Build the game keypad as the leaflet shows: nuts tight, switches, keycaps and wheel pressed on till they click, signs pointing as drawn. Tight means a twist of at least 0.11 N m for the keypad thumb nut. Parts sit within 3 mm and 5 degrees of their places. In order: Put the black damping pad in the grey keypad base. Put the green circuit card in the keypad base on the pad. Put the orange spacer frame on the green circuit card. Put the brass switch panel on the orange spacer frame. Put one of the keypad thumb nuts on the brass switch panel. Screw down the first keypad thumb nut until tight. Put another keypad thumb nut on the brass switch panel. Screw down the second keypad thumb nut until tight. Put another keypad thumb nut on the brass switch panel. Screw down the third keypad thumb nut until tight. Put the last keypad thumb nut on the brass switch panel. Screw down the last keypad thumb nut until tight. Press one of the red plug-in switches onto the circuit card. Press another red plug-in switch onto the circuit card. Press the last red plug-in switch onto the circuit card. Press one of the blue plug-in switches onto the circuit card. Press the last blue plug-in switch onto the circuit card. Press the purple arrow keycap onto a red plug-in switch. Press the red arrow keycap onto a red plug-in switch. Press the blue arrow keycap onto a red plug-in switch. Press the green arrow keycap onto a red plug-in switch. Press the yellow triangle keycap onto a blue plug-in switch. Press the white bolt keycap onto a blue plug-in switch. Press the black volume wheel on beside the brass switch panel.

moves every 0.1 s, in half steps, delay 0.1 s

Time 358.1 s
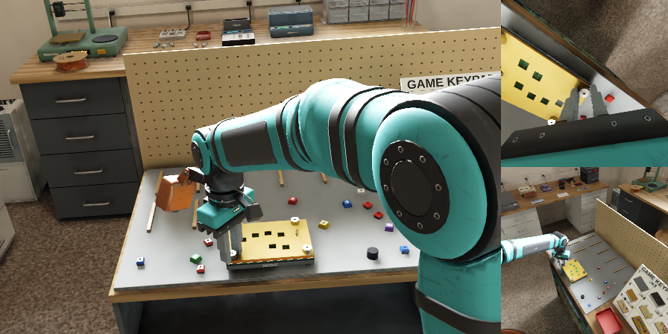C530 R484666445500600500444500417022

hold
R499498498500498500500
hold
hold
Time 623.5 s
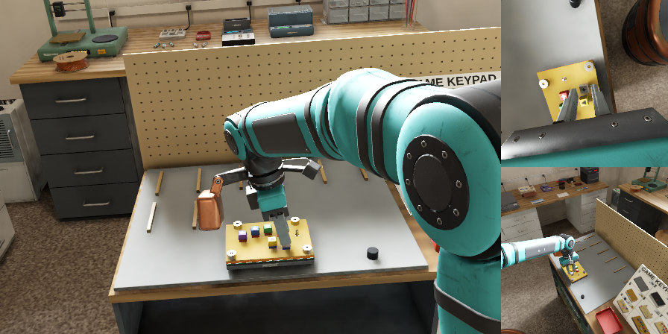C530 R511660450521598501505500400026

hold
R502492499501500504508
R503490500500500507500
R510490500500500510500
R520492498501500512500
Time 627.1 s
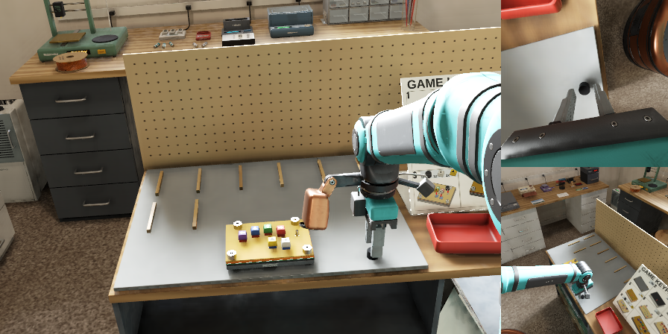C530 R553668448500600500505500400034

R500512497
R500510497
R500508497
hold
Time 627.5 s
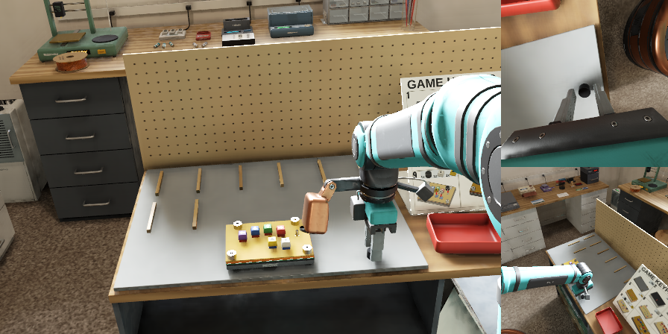C530 R553670448500600500505500400034

hold
hold
R499498498500500500493
hold
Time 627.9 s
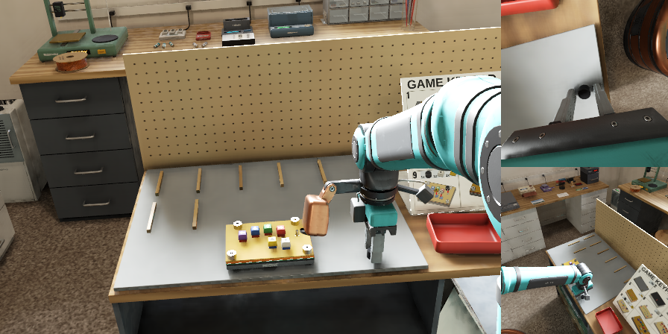C530 R553671448500600500505500400034

R499498498500500500493
hold
R499498498500500500493
hold
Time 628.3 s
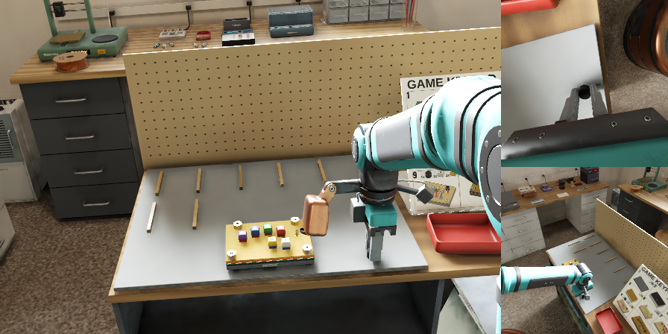C530 R553671448500600500505500400021

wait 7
R500484497
R499470496
R501450494
R502438496
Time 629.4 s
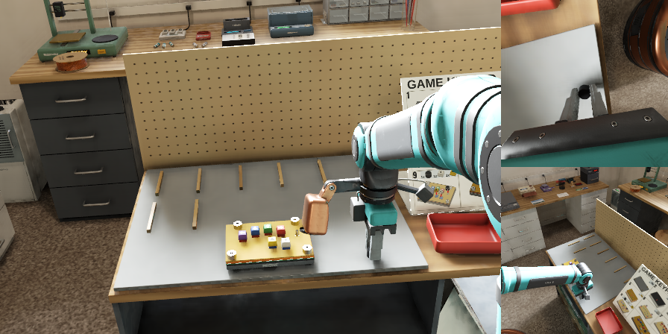C530 R553670448500600500505500400021

R503438498
R500446500
R492460503
R482476505
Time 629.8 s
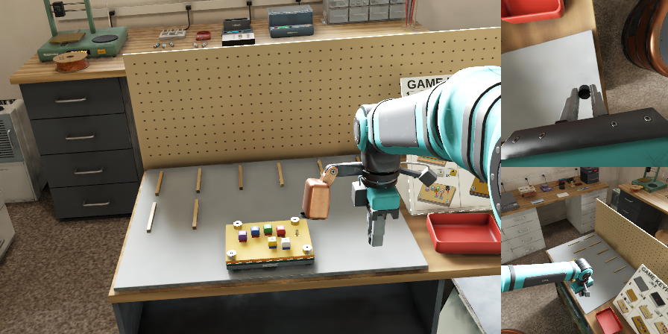C530 R553661447500600500505500400021

R462486512
R444490518
R421494524
R408496526
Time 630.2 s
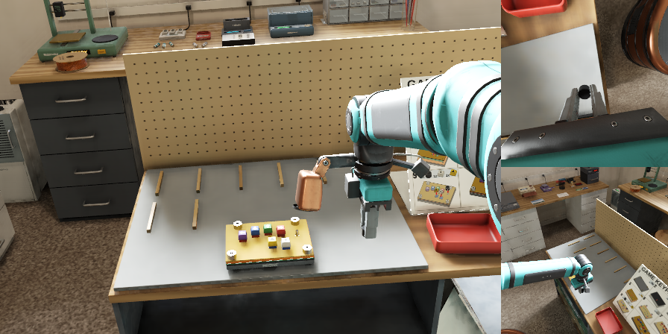C530 R548658450500600500505500400021

R398498528
R396494530501500502500
R400494529
R408496529
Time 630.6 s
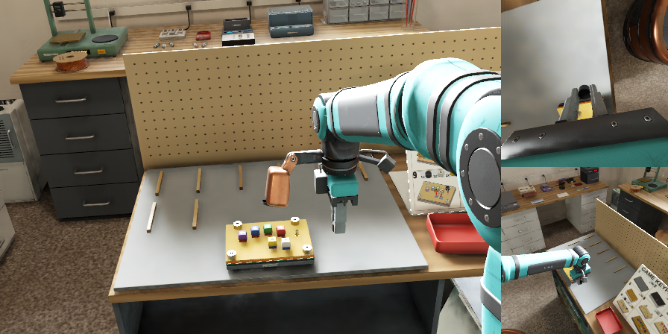C530 R533658454500600500505500400021

R422500525
R436504521
R452506515
R465506510
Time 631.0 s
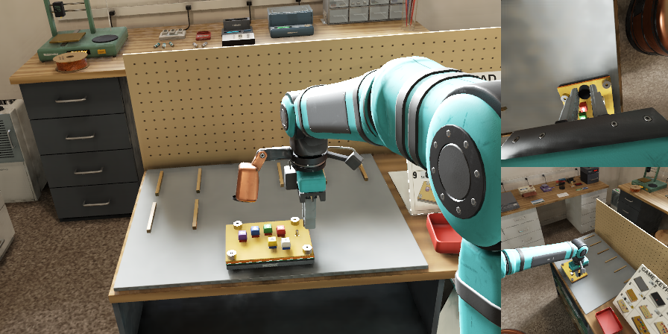C530 R521658458500600500505500400021

R479506505
R487508502
R494510499
R497510500
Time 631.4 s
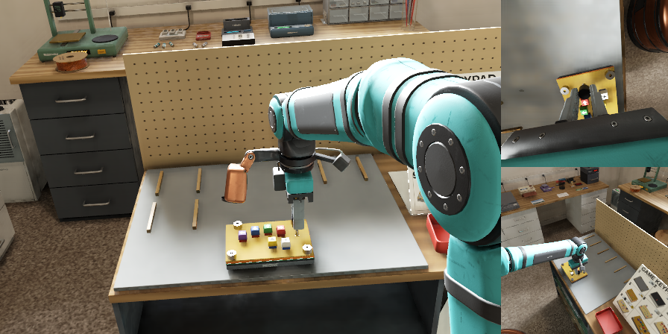C530 R517660460500600500505500400021

hold
hold
hold
R500498497
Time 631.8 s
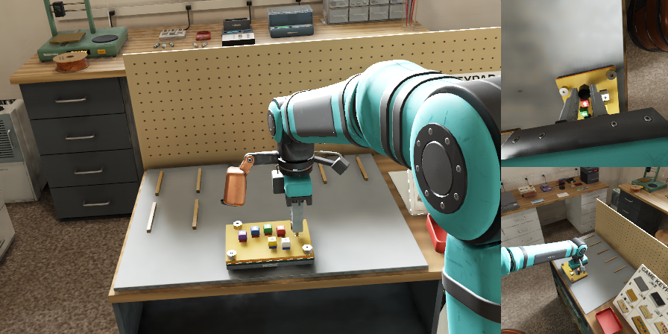C530 R517661460500600500505500400021

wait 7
R499498498500500500490
hold
R499500498
R500500497
R500502497
R502502499
R500504500
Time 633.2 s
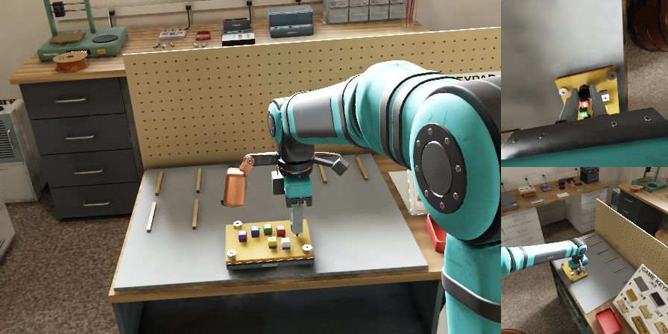C530 R517662460500600500505500400021

R500504500
R499506498
R499508498
hold
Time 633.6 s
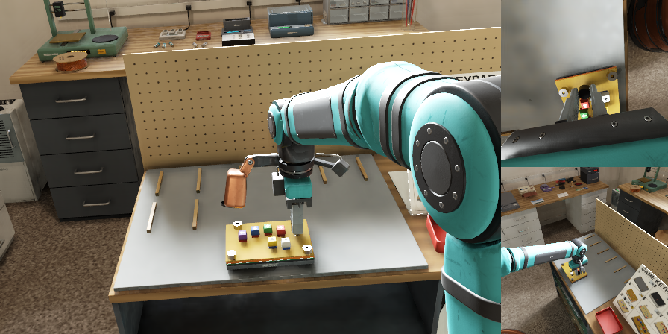C530 R517662460500600500505500400021

hold
hold
hold
R499502498
R499504498
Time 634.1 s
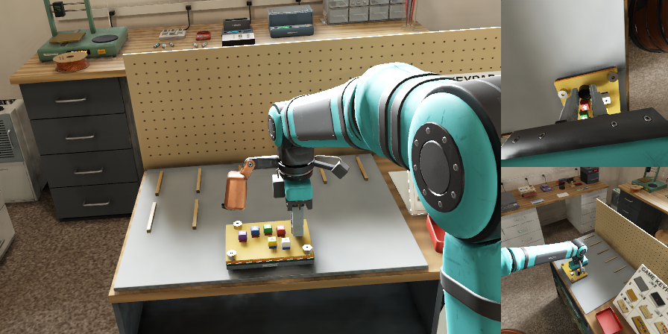C530 R517663460500600500505500400021

R499506498
R499506498
R499506498
R499508498
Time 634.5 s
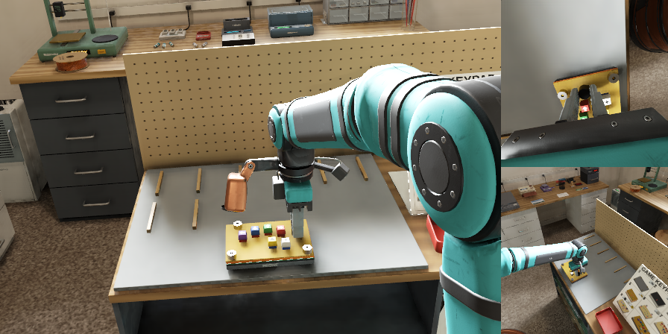C530 R517664460500600500505500400021

R497510500
R496512498
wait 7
R497512500
hold
R497514500
R497516500
hold
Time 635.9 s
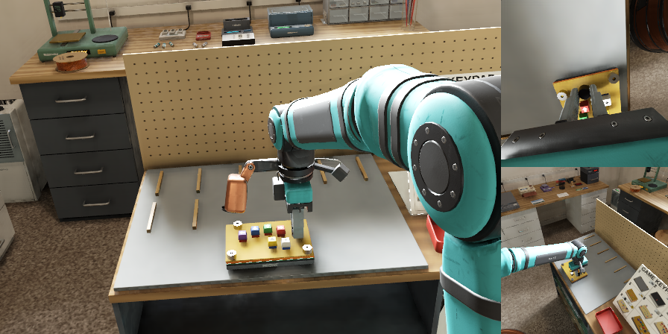C530 R517665460500600500505500400021

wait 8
R499510498
R499508498
R500506497
R500504497
R500502497
hold
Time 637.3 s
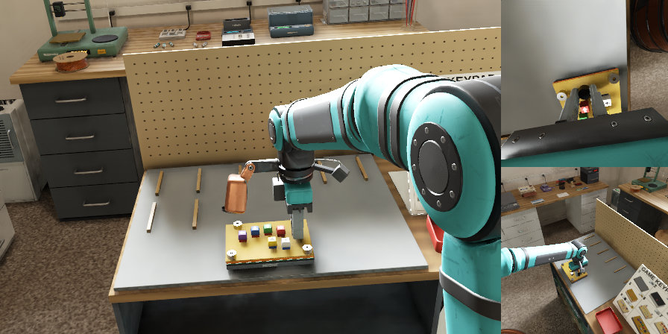C530 R517665460500600500505500400021

hold
R499502496500500500509
hold
R499502496500500500509
R500500497500500500509
R500500497500500500509
R500498497500500500509
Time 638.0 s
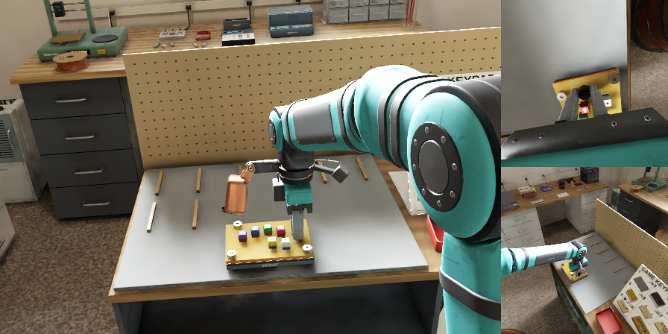C530 R517665460500600500505500400022

R500496497
hold
R499494498
R499492498
R499490498
hold
R499492498500500500509
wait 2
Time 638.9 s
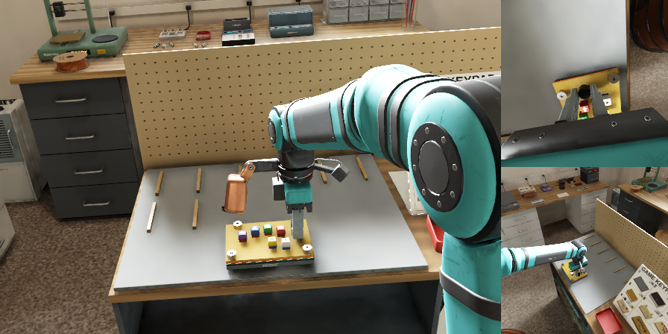C530 R517665460500600500505500400022

hold
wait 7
R502496499500500500515
R502496499500500500509
hold
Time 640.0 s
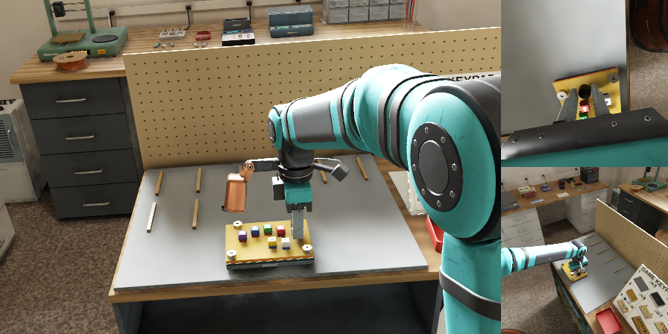C530 R517664460500600500505500400033

hold
R499496498
R499490498
R498484497
R498476497
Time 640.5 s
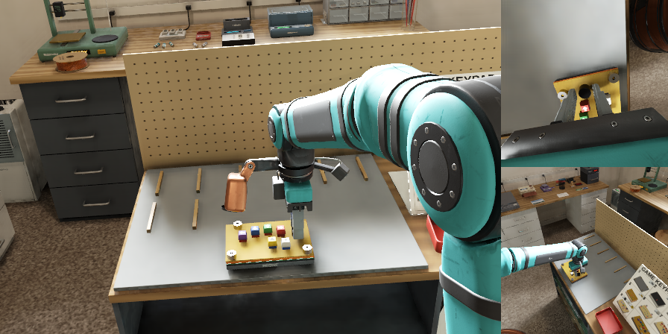C530 R517664460500600500505500400031

R499468498
R499460498
R497452500
R496444498
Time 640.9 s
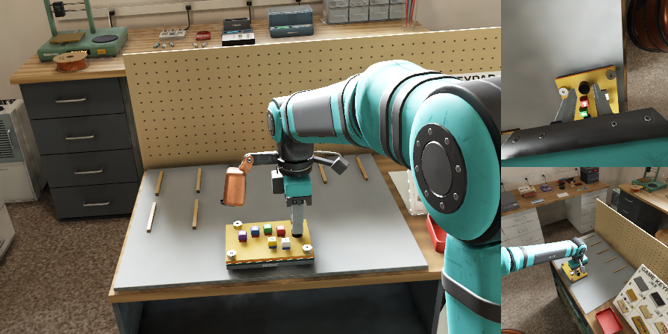C530 R517660460500600500505500400031

R492438496500500500539
R487432492
R483428490500500500540
R482428488500500500540
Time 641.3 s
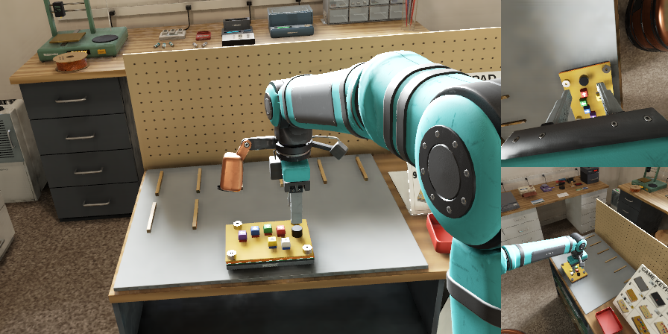C530 R515650459500600500505500400072

R484430487500500500531
R484436487
R487448489
R491460491
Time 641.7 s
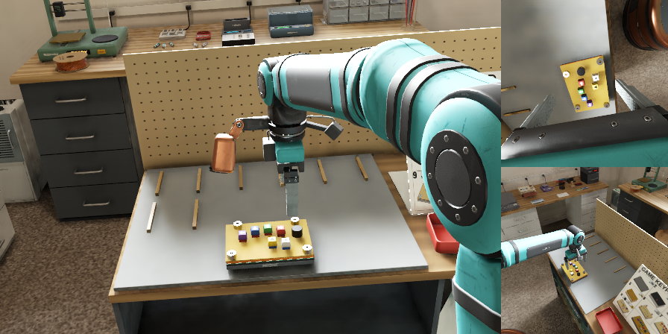C530 R513641458500600500505500400110

R495474493
hold
hold
hold
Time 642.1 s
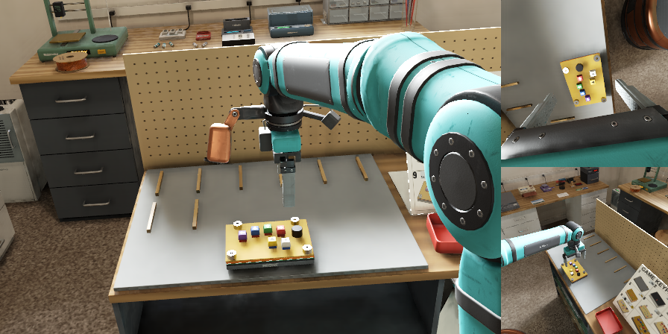C530 R512636457500600500505500400110

hold
hold
hold
hold
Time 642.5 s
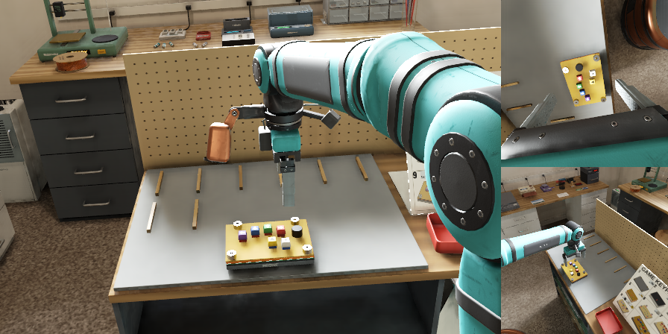C530 R512636457500600500505500400110

hold
hold
hold
hold
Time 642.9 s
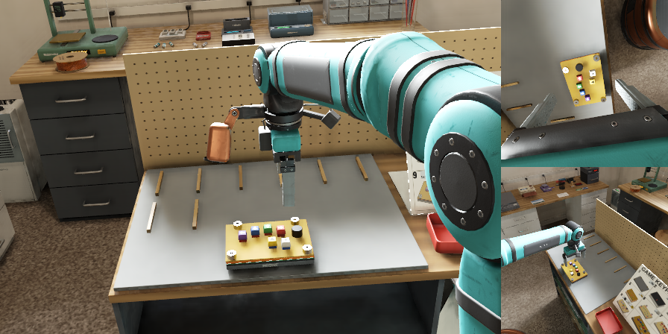C530 R512636457500600500505500400110

done
